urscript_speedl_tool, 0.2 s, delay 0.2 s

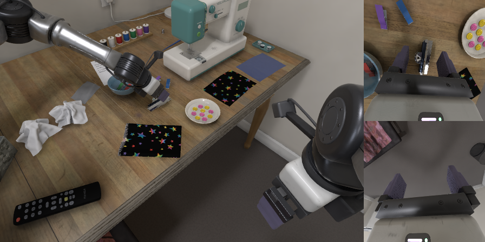R 178 322 136, 2 100 6, 90 -4 44, 94. L -79 535 626, 41 83 38, 68 0 -73, 64. Base. Camera 590, 1 74 67, 100 -2 0

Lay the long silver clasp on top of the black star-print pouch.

speedl(in_tool([0.000, 0.000, 0.000, 0.00, 0.00, 0.00]), a=5) # right
rq_move(0) # right
speedl(in_tool([-0.018, 0.002, 0.039, 0.00, 0.00, 0.00]), a=5) # left
rq_move(100) # left
set_base([0.000, 0.000, 0.00])
